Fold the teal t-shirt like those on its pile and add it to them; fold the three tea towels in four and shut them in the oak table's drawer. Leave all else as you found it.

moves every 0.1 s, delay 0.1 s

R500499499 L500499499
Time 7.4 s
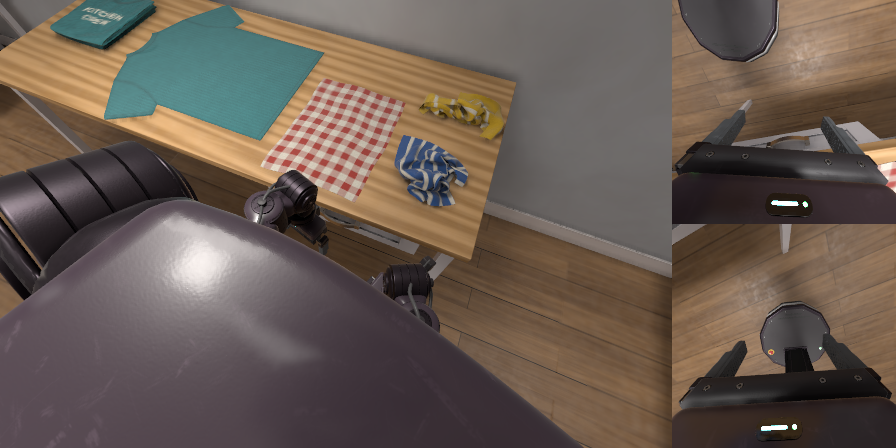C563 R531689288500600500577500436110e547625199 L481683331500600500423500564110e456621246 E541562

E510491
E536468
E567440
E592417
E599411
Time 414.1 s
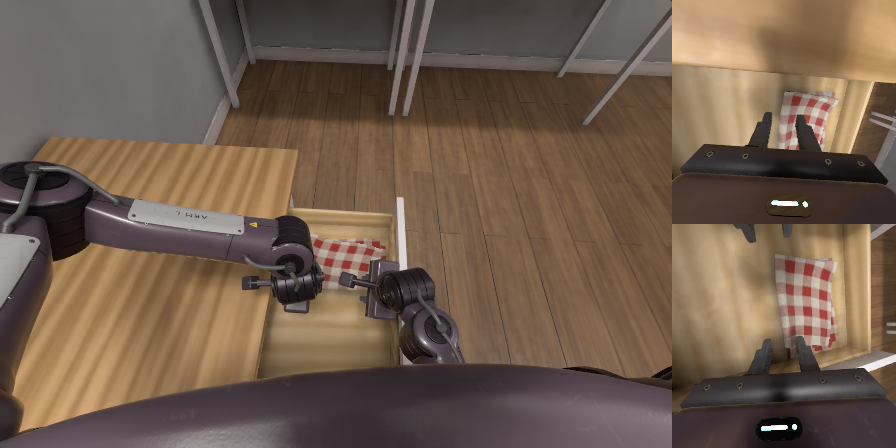C558 R517672313477590536510466593034e558619207 L481672315493593535506465594034e418572295 E494557

R500498500
hold
hold
hold
R500497499e499498502 L500496499e499497500
R500491499e499491502 L500490499e499490500
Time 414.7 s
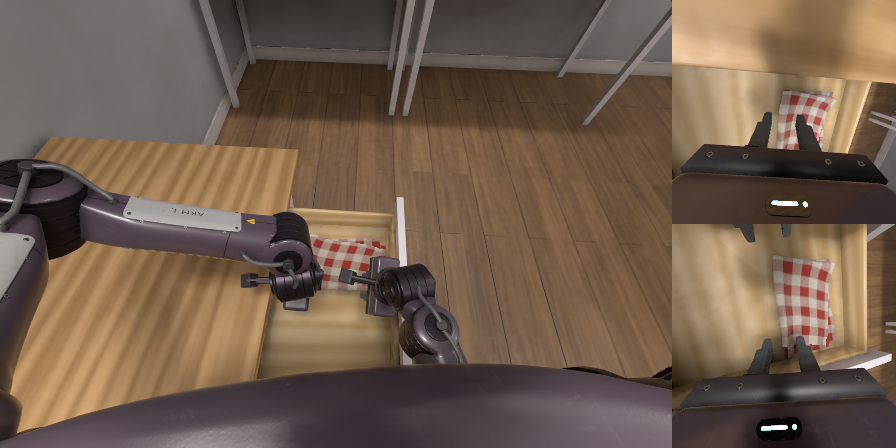C558 R517671314477590536510466593034e558619208 L481671315494594535506465594034e418572295 E494557

R500483499e499484502 L500483500e500483500
R500477499e499481502 L500477499e499479500
R500474499e500481502 L500474499e499478500
R500477499e500481502 L500477499e499479500
R500479499e499481502 L500479499e500480500
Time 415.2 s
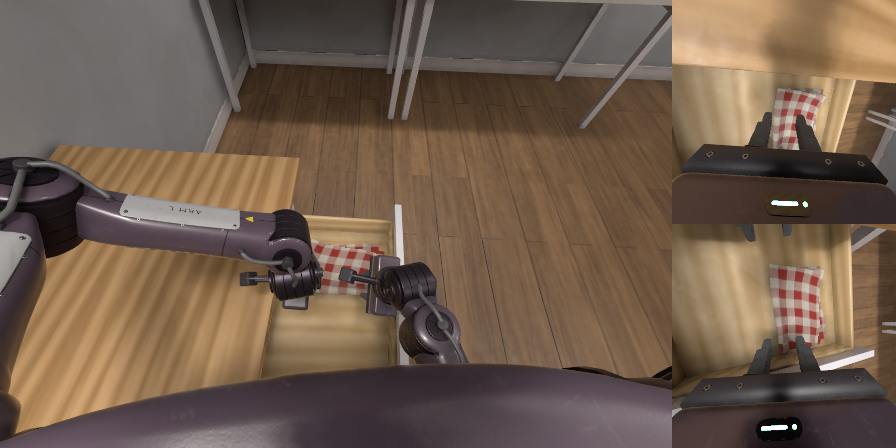C558 R517669314477590536510466593034e559619208 L481669316494593535506465594034e418571295 E494557

R500480499e498481502 L500481499e500481500
R500481499e498481502 L501481499e500481500
R500480499e499481502 L500480499e500480500
R500480499e499481502 L500480499e500480500
R500481499e498481502 L500481499e500481500
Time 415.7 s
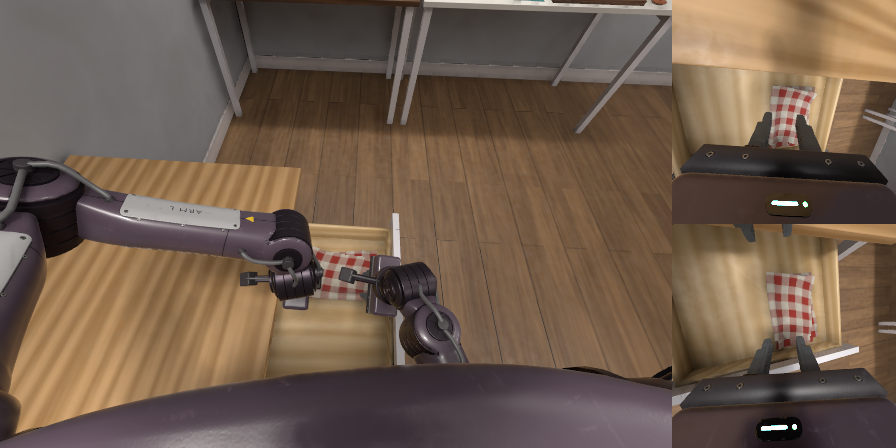C558 R517669314477590536510466593034e558619208 L481670316494593535506465594034e418571295 E494557

R500485499e497481502 L500485499e500482500
R500491499e497486502 L500491499e501488499
Re498495502
hold
hold
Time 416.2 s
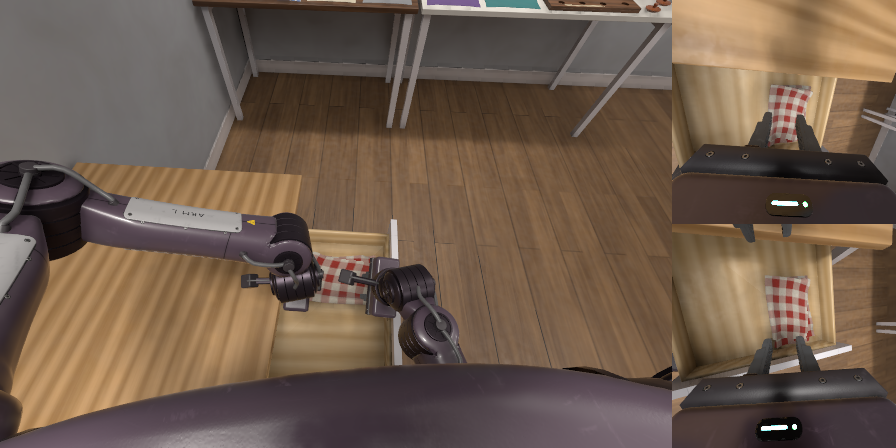C558 R517672314477590536510466593034e558619208 L481672315494594535506465594034e418572295 E494557

hold
R500499499 L500499499500501500500
R499499499499502500500 L500499501499502500500
R497500500498504500500 L500499504498503500500
R495500501497506501500 L500499509497506501500
R493500502496509502503 L499500512495510502503
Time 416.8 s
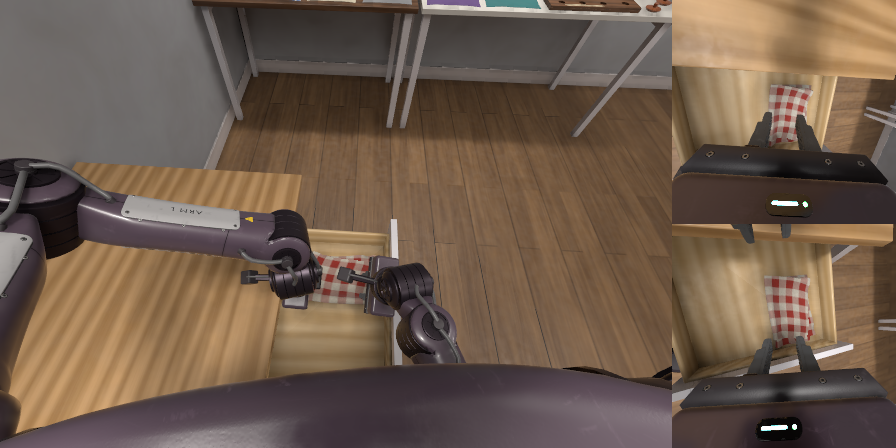C558 R516671314478591535513467594034e559620209 L481671317495594534509467594034e418571295 E494557

R491499502495511503500 L499500515494512502500
R490500502493512503500 L498499517494513502500
R490500503493513502500 L498499517493514502500
R490499503494514502500 L498500518493515502500
R490500502494513503500 L500499518493514502500
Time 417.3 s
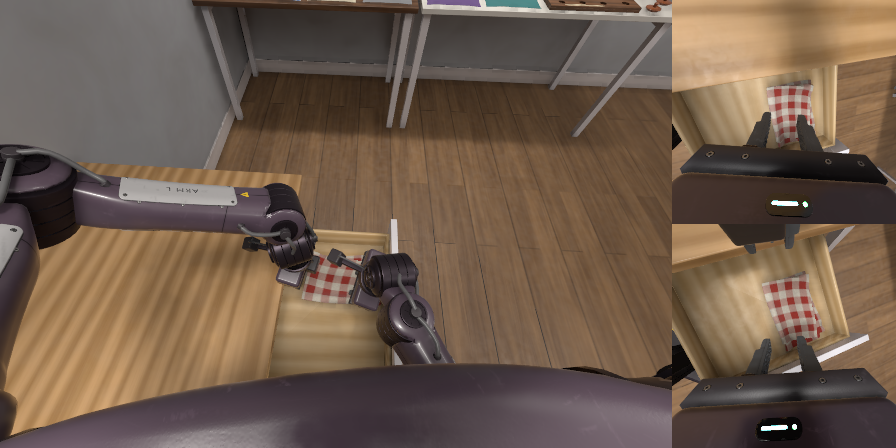C558 R511672316481594529536479591037e560624219 L480672326498598522534480592037e419566296 E494557

R490500502493513503503 L500499517493514502503
R489499502493513503500 L498500518494514502500
R489499503494513503500 L498500518494514502500
R489500503494513503500 L498500517493514503500e522494507
R490500502493513502500 L498500517493514503500
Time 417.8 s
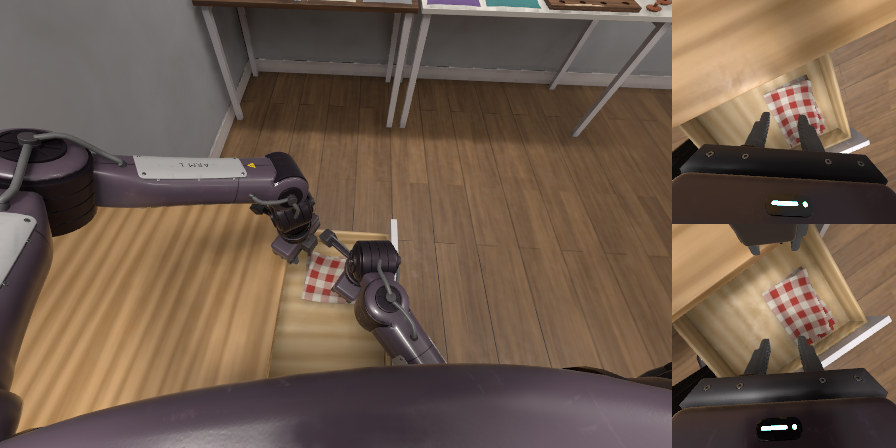C558 R505672317482596522559493580040e556626228 L479672337498600509559493581040e427564299 E494557

R490499502493514503500 L499499518494514502500
R491500503494513503503 L499499517494514502503
R491500502494512502500 L499499515494512502500
R492499501495510502500 L499500513495510502500
R495499501497507502500 L499500509496508501500
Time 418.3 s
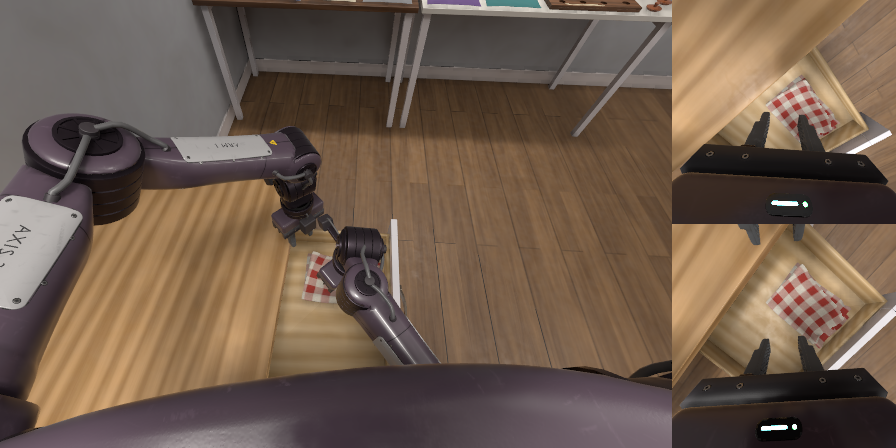C558 R500672319482597514577505563040e551626234 L478672346495600497577506563040e441564301 E494557

R497500500498504501500 L500499505498505501500
hold
hold
R500499499500500500500
hold
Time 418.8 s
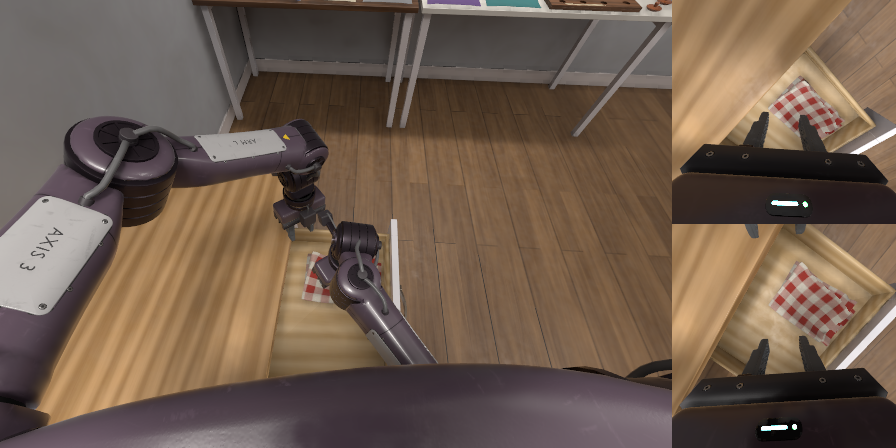C558 R498672319482598512580508559043e550626235 L478672349493600495581508558043e444564301 E494557

hold
hold
B498501503
B494505511
B488511522
B482517533
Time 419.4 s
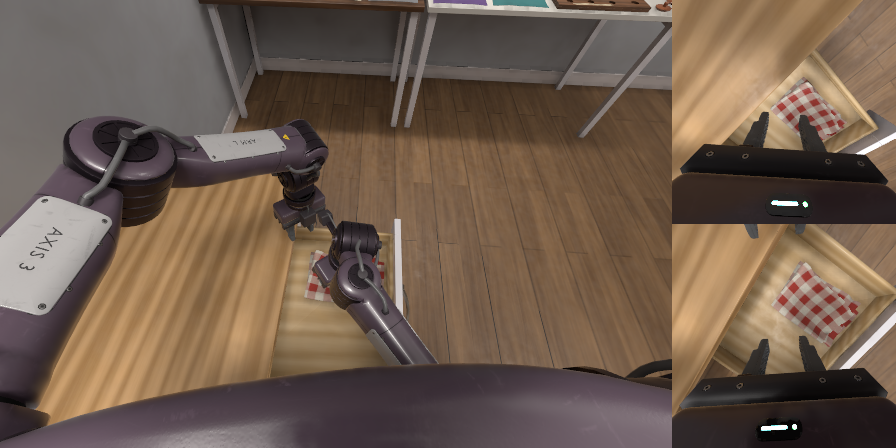C558 R498672319481598512580509559043e549626234 L477673348493600495581509558043e444564301 E494557

B475522544
B470525554
B465529562
B462531567
B459533571
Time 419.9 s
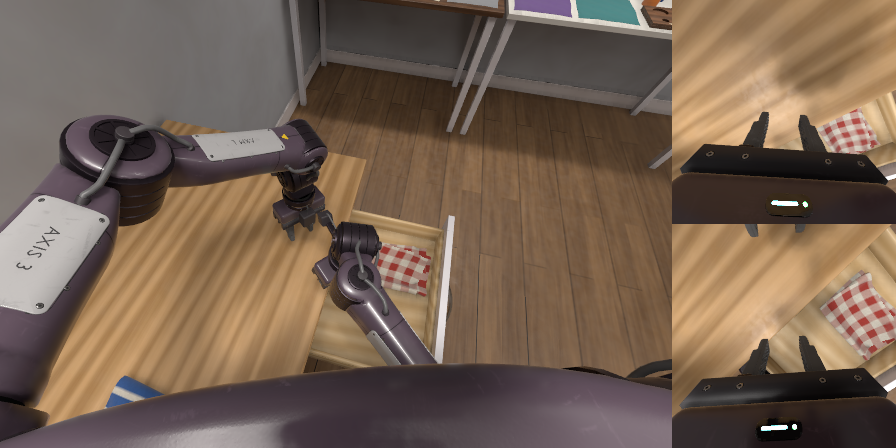C558 R498672319482598512580508559043e552626235 L478672348493600495581508558043e447564304 E494557

B457534575
B457535576
B458535575
B459533572
L501499499 B462531568
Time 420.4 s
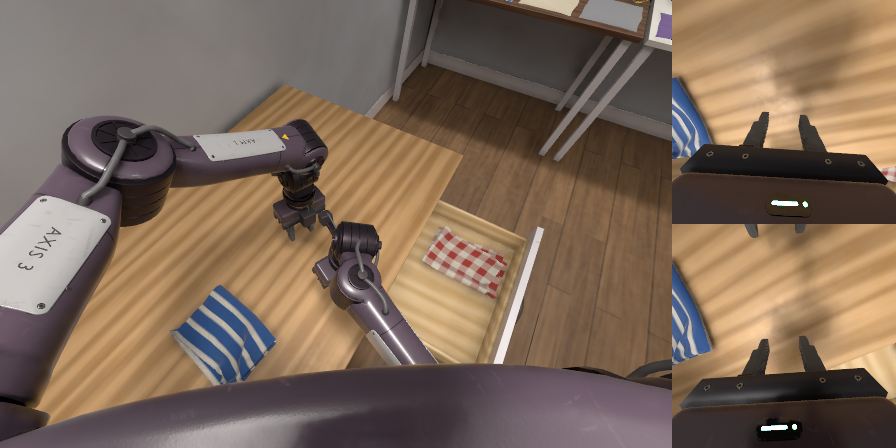C558 R499672319482598512580508559043e551626235 L478672349494600495581508558043e445564301 E494557

B465528562
B470525553
B475521544
B482516534
B488511523
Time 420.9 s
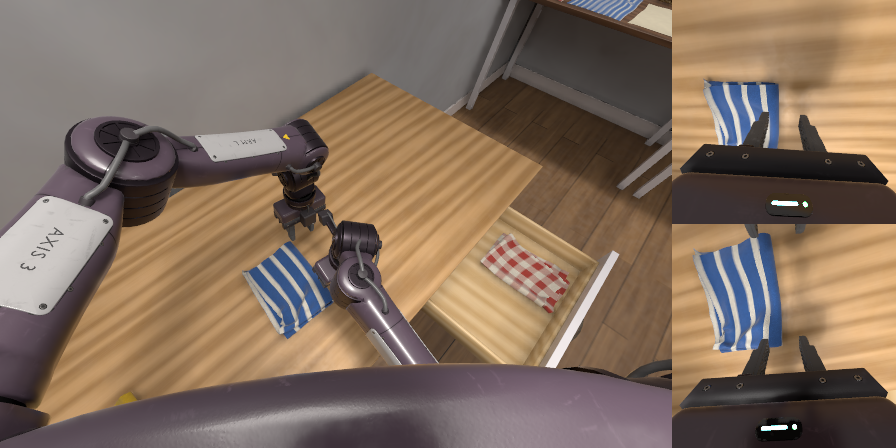C558 R499672320482598512581508559043e551626236 L478672350494600495581508558043e446564302 E494557

B494506512
hold
hold
hold
hold
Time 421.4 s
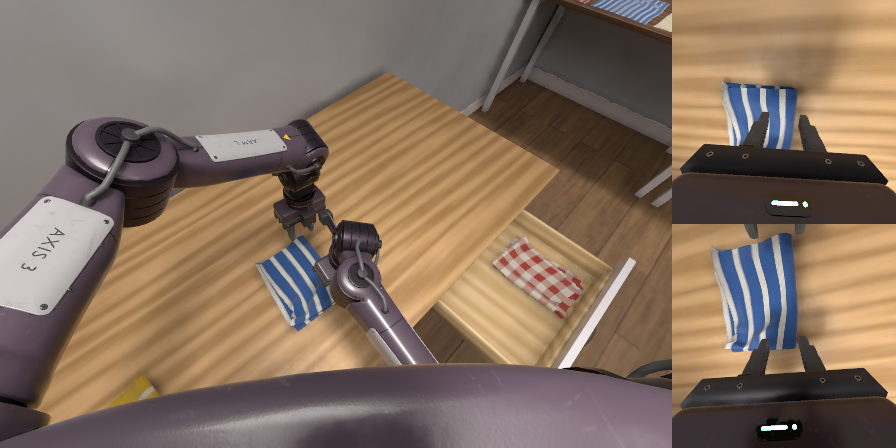C558 R498672319481598512580508559043e549626235 L478673349493600495581508558043e444564301 E494557

hold
hold
hold
hold
hold
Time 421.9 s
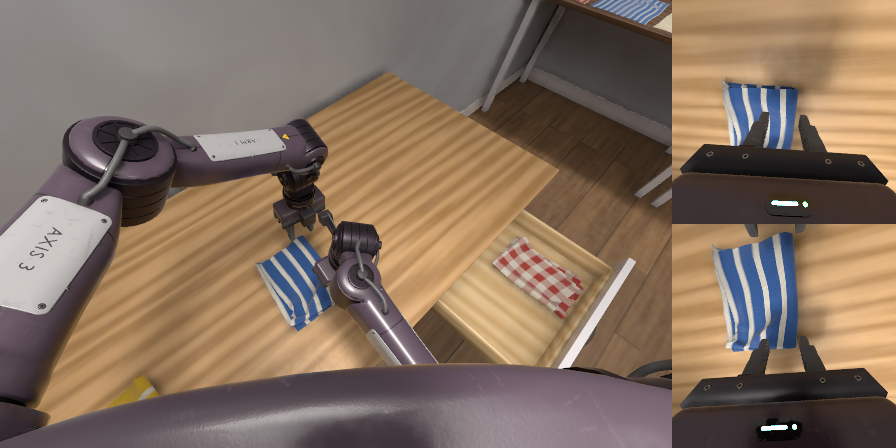C558 R498672319482598512580508559043e550626235 L478672349494600495581508558043e444564301 E494557

hold
hold
hold
Re502500498
hold
R501500499
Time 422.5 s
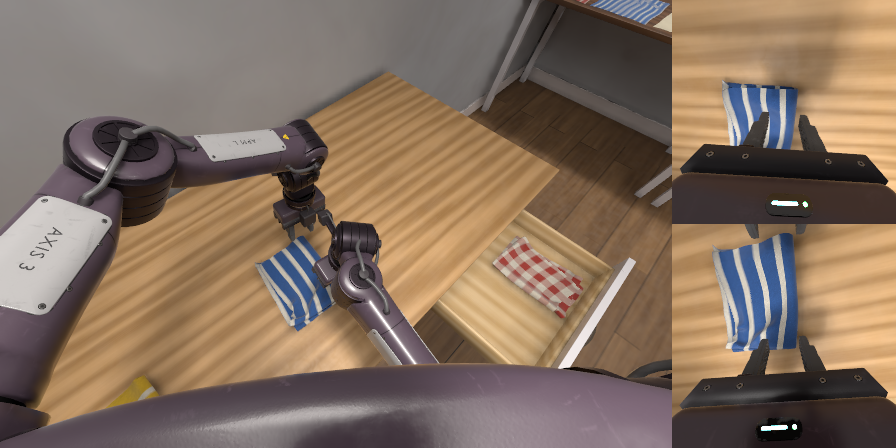C558 R499672319482598512580508559043e551626234 L478672349493600495581508558043e444564301 E494557

R500503499 L500503499
R500508499 L500508500
R501514500e496499496 L500515501
R501520501 L501520501
R501523500500501500500 L502523501501501500500
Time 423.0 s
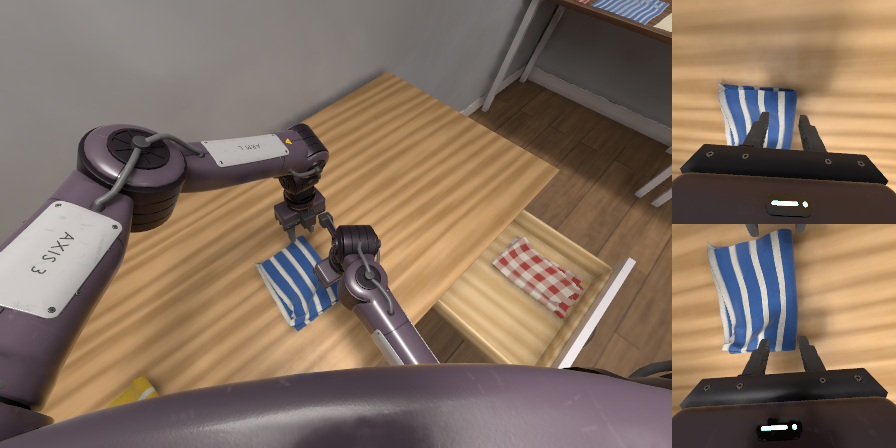C558 R499677320482598512580508559043e549626233 L478678350493600495581508558043e449569300 E494557

R501522500 L501523500
R500522500 L499523499
R500521499501500500500 L499522498e523527487
R500516499 L500515498
R500509499 L500509498
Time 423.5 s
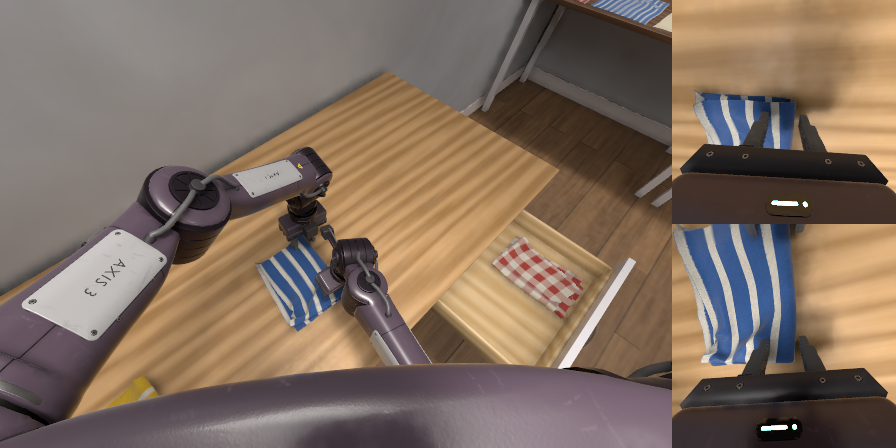C558 R499690320482598512581508558043e546625231 L478691350494600495581508557043e458581295 E494557

R500505499 L499505498
R500505499 L499503498
R500504499 L499502498
R500502499 L499502498
R500502499
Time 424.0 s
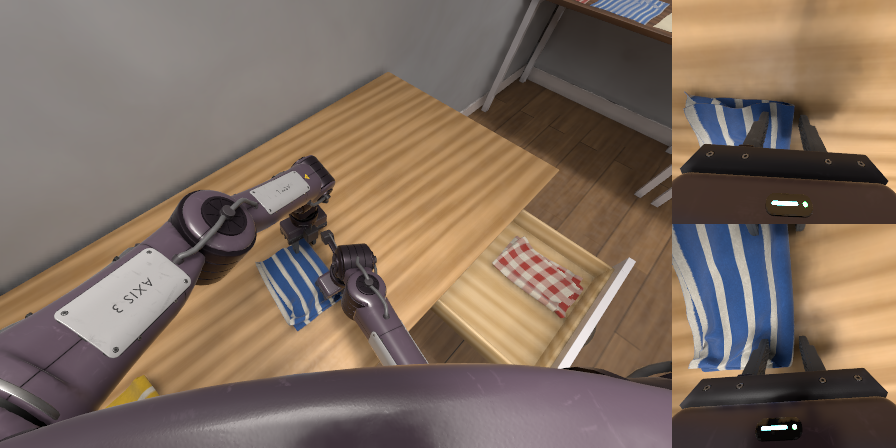C558 R499693320482597513581508558043e545625232 L478693351493600495581508557043e463584293 E494557

L499502498
hold
hold
hold
R500502499499500501495 L499502497500500500495
R499502498499500501490 L498502497500500499489
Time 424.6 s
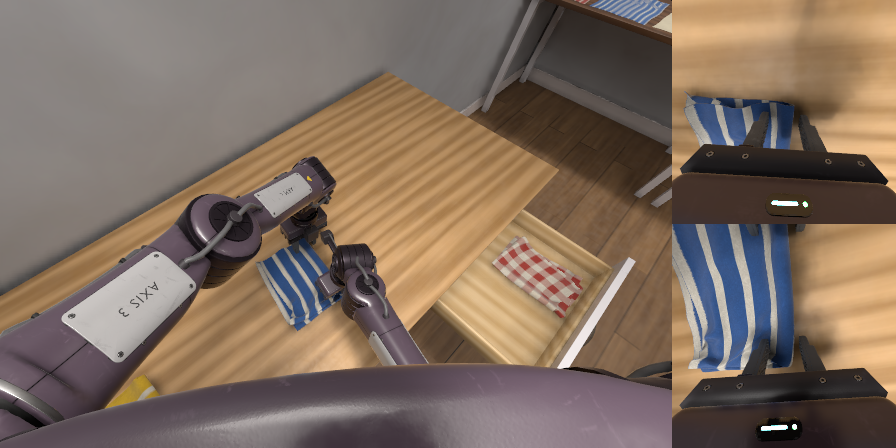C558 R499693321482598513581507558043e545625232 L478693351493600495581508557043e463584293 E494557

R498502498 L497502497
R497503497499500500484e502501502 L496502496500500500484
R496502496499500501500e501500501 L496502495
R495502495499499501490 L498502496500500500488
R496502497 L497503496500500500500e499501500
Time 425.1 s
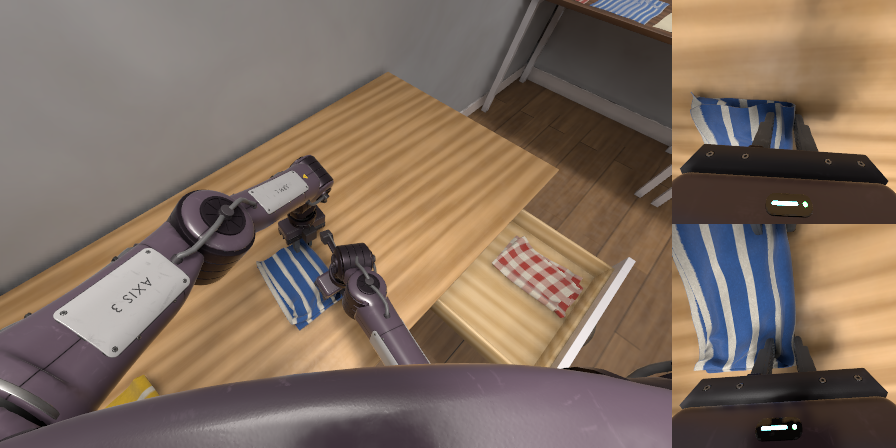C558 R498693320481597512581509558027e545625232 L477693350493600495581509557027e461583294 E494557

R498502497499500501495 L497503496500500500493e497500501
R498502497499500502500e499500500 L497503496500500501500e500502499
R497502496499500501494 L496503495499500501493
R498502496499500501500 L495503495499500501500
R498502496499500501500e499500501 L496503494499500502500
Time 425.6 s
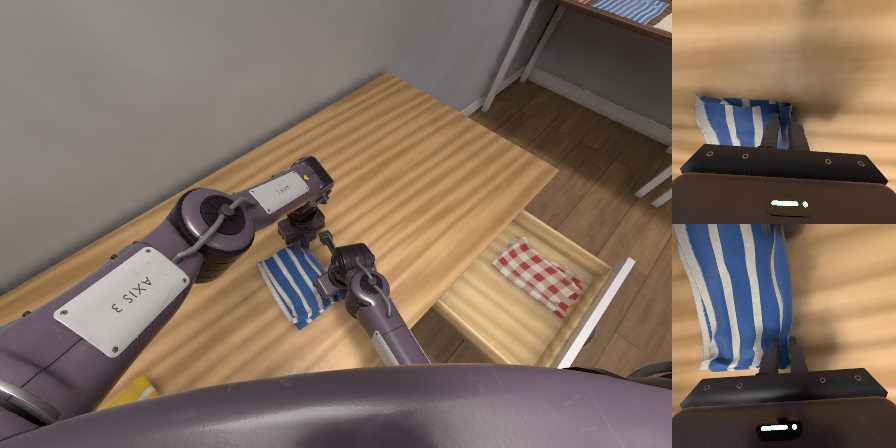C558 R496693319479597511581511558013e545625232 L476693350492599493581511557013e462584293 E494557

R498502496e503501503 L496503495
Re505502504
R499502498499500500493e505501505 L497503496500500500490
R498502497499500501493e501500503 L496503495
R498503496499499502495 L496503494500500501495e500503499
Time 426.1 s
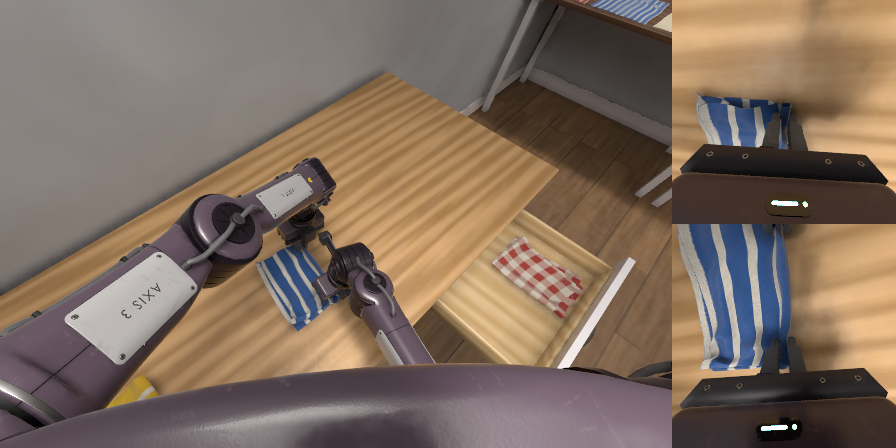C558 R496693319477597510580513558011e547626233 L475693349490599492581512557010e463584293 E494557

R497502496498499502495 L495503494499500502495e504504497
R497502496498500501495 L495503494499500502495e505504497
L496503495499500502500e503503497
Le501502499
hold
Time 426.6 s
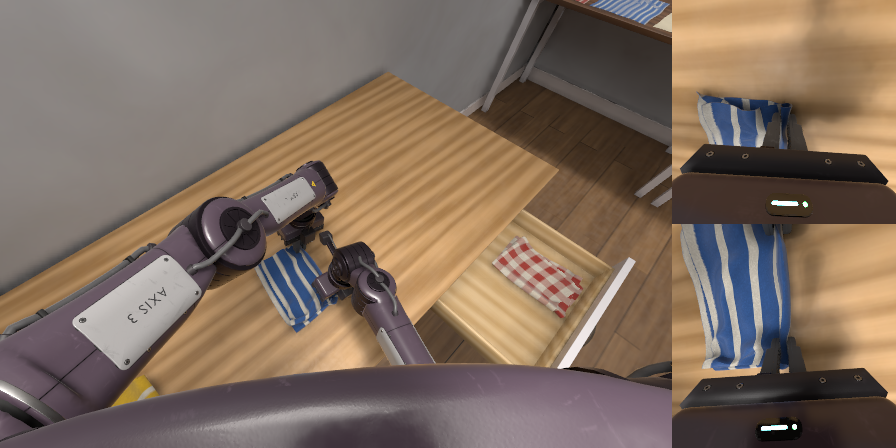C558 R495693318475596508580516558010e545625232 L475693349488599491581515557009e465585292 E494557

hold
hold
R498499497 L494501494501500499500
R497494496500500498500 L494497493501500498500e474490510
R496486497502501495500 L494489494502501496500e456487514
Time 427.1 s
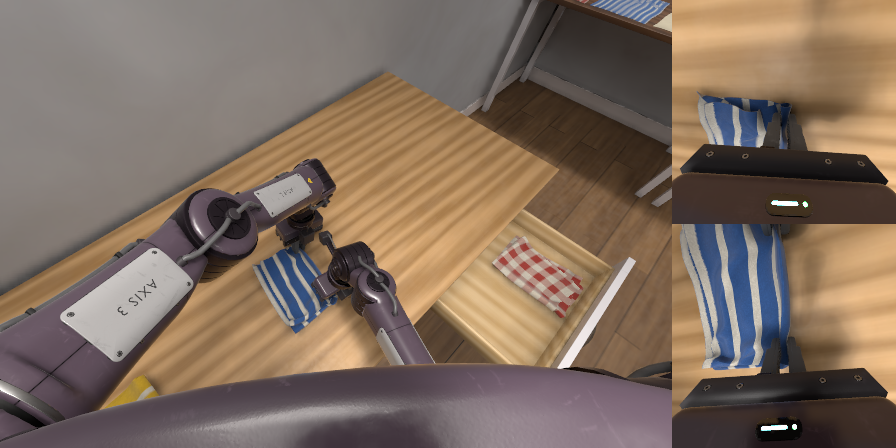C558 R494692317476597508580515558010e546625232 L474692347489599491581514557009e459582295 E494557

R497478498503502494500 L496478496504502495500e443482513
R498472498504500493500 L498468500506500492500e441477510
R500467500505497491500 L500464499506497491500e445479502
R505465505506495490500 L501462501506494490500e451484497
R509464509506494490500 L501462504506493490500
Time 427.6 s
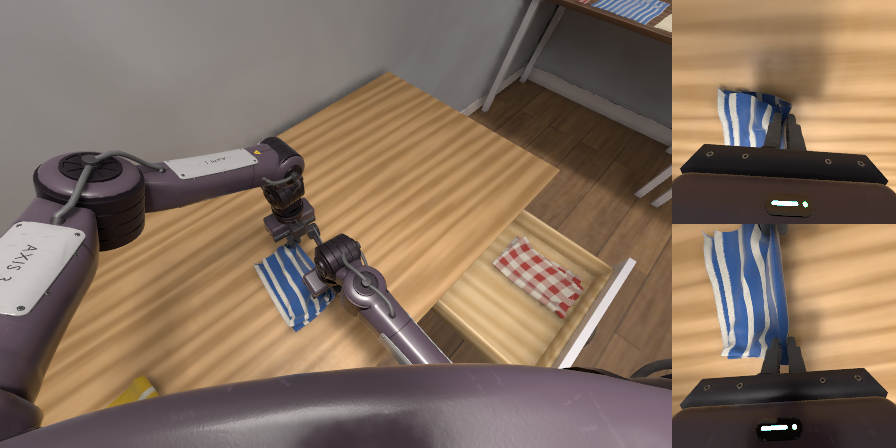C558 R495678318489598516580499560010e557627238 L473678347501600501581499559007e433573298 E494557

R510467512505494491500 L501467505506492490500
R511473513505493491500 L501473505506492490500
R512479515505491492500 L502478505505490492500
R512482517505489494500 L502482506505488494500
R514485520505487495500 L503485508505487495500
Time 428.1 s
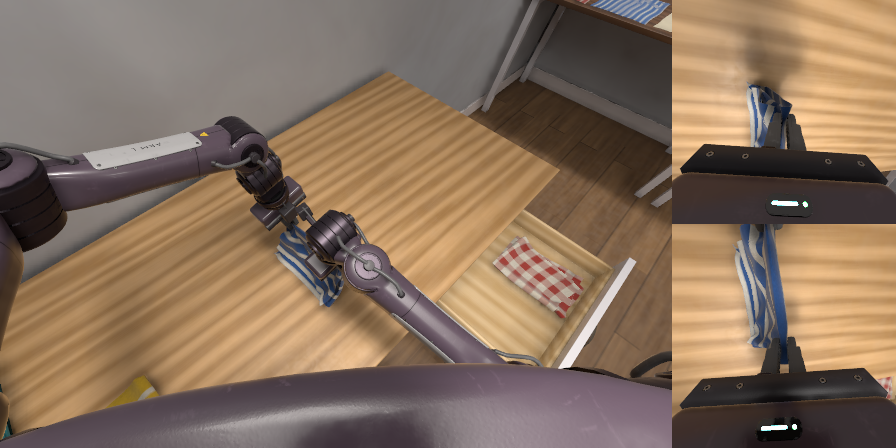C558 R501662326502596527567479571010e567625253 L474662351517597516565477572007e412567292 E494557

R515488522505487495500 L504488509505487495500
R515490524505488495500 L505490509505487495500
R515491524505488495500 L505491509505487495500
R515492524505487496500 L505492508505486496500
R514493524505486497500 L507492508504486497500
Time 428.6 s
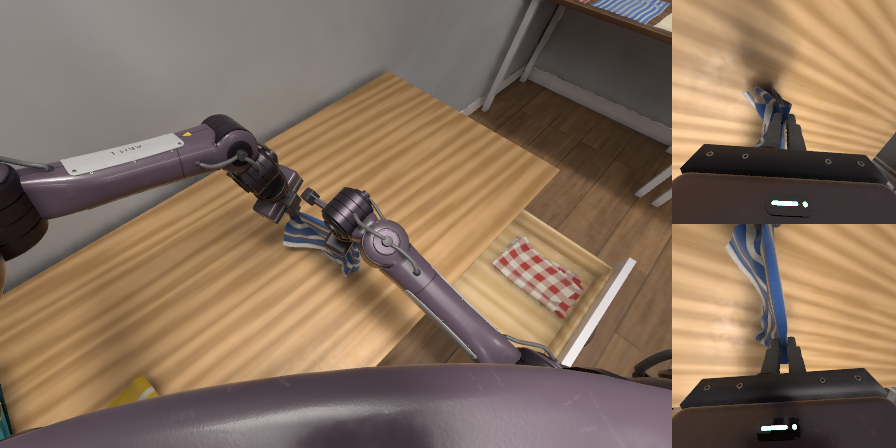C558 R509656340503593536545466583010e569624256 L476656356519594530542465584007e408568290 E494557

R514494524504486498500 L507494507504486498500
R514495525504487499500 L508495508504486499500
R513496525504487499500 L508495508504486499500
R513496526504486498500 L508495509504486499500
R512496525504487498500 L508496508504487499500
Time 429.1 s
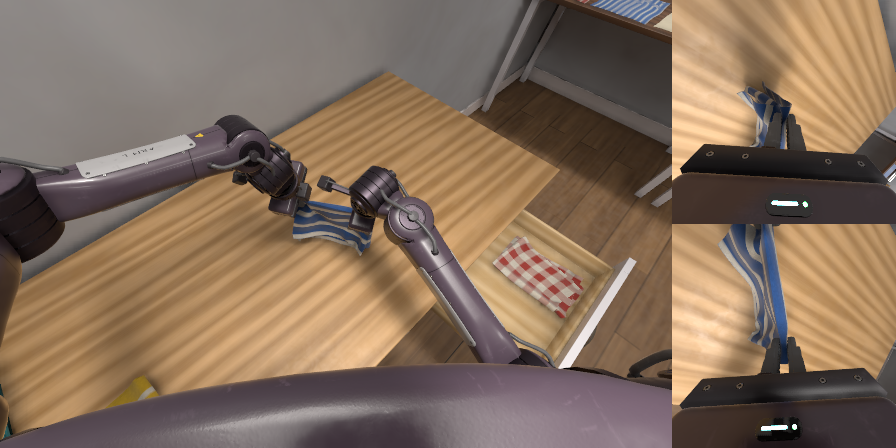C558 R515654353496591542523460589010e566624256 L479654361513591540520458589007e411570291 E494557

R510497521504489499500 L507498506504488499500
R508498515503492500500 L506499504503491499500
R505499509502495500500 L504498502502495499500
R502499504 L502498501
R501499501501499499500 L500499499500499500500
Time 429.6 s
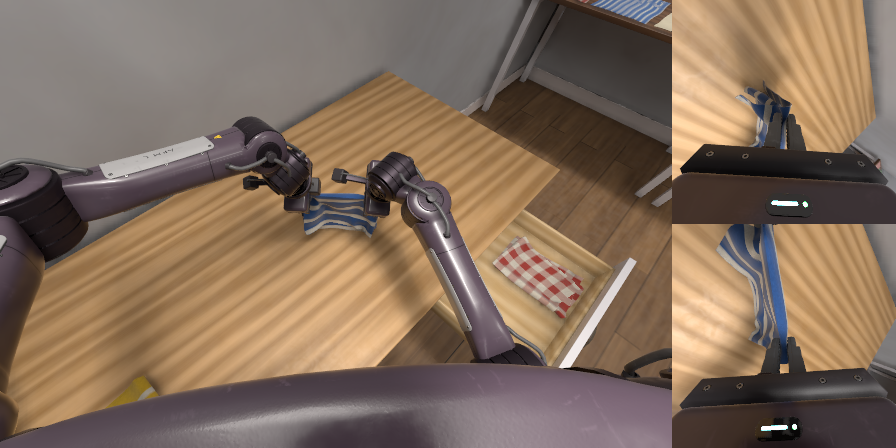C558 R519653363490588546508455589010e562624258 L483653364508588546504454589007e415572292 E494557

hold
R500499499500500500500
hold
hold
hold
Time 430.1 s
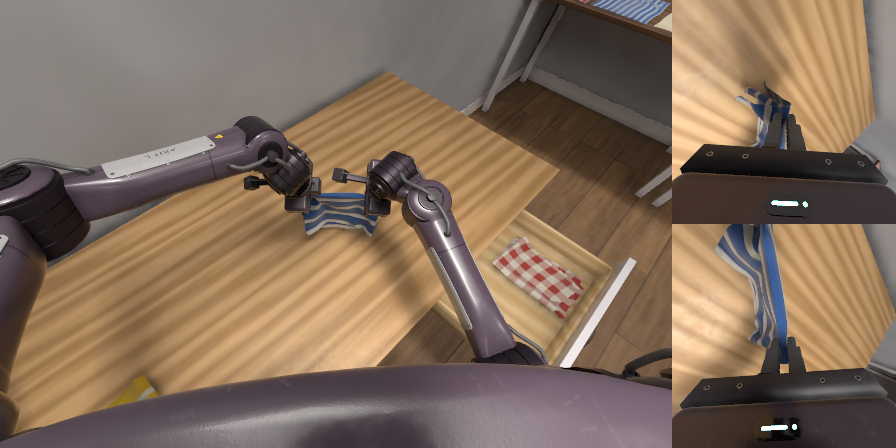C558 R519653363490588546507454589010e563624259 L483653364507589546504454589007e416572293 E494557

hold
R499499499
hold
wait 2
L500499499
B501498494
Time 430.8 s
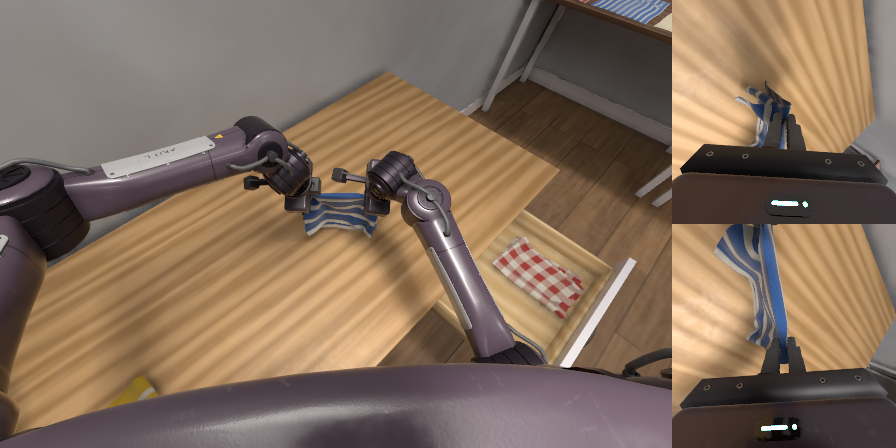C558 R519653363490588546507454589010e563624259 L483653364507589546504454589007e416572293 E494557

B502496484
B503493472
B504490462
R503500499 B505486452
B505484443
